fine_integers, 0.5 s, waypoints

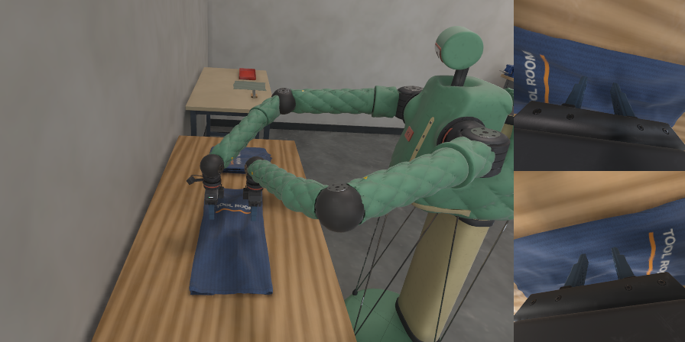R 908 27 98, 0 0 -100, -1 -100 0, 44. L 743 29 96, 0 0 -100, 1 100 0, 44. Base. Camera 835 1176 910, -7 -88 -47, -100 5 6
90787,2701,9796,31413,-126,-2,4393,74344,2939,9631,-227,-31383,-27,4383,0,0,0

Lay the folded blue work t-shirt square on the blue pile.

90710,2695,8381,31413,-125,-1,8716,74340,2905,8220,-230,-31429,11,8383,-2,5,0
